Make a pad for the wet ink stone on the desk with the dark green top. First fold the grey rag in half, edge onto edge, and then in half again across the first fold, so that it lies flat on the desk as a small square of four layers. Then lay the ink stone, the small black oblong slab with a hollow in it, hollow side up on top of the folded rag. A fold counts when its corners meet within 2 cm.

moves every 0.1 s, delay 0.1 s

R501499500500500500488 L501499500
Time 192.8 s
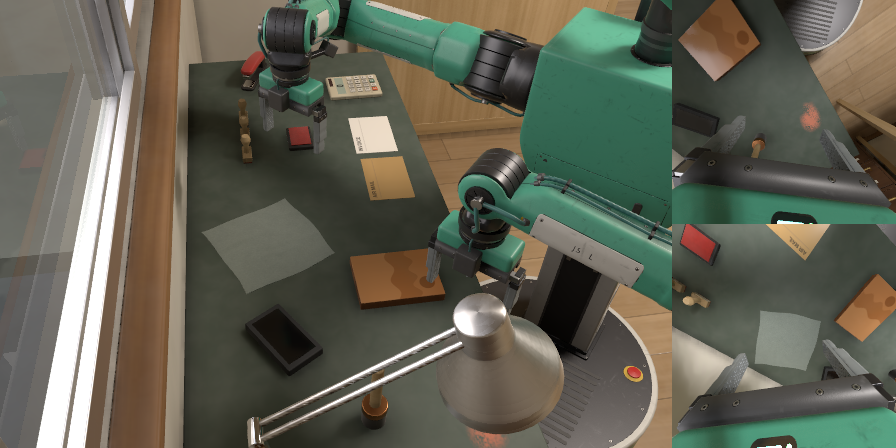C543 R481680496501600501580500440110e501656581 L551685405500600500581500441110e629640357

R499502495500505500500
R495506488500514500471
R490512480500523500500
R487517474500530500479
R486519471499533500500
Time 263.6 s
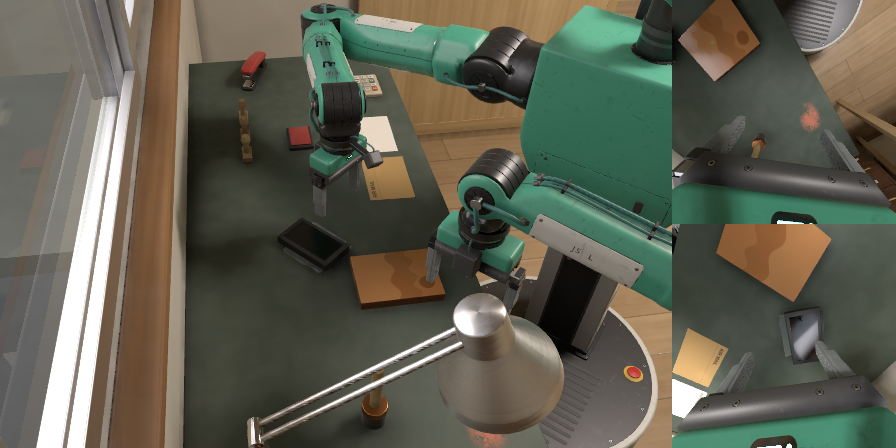C543 R502706483500600500435500424090e497664574 L551685405500600500581500441110e629640357

hold
hold
hold
hold
hold
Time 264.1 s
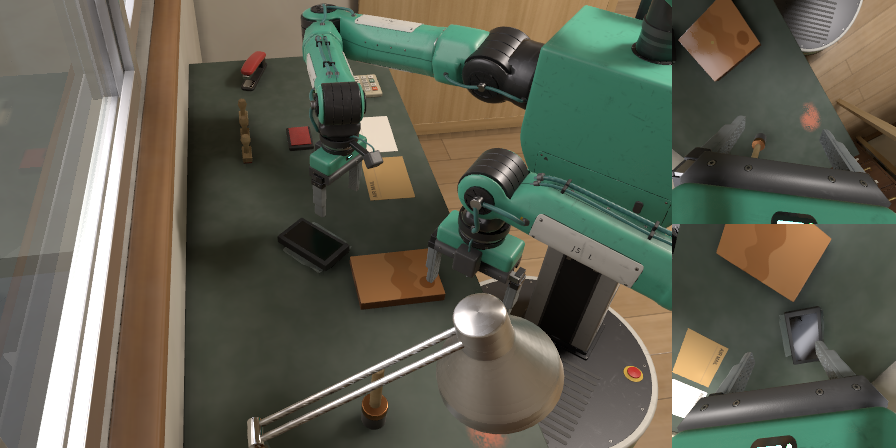C543 R502706483500600500435500424090e497664574 L551685405500600500581500441110e629640357

done
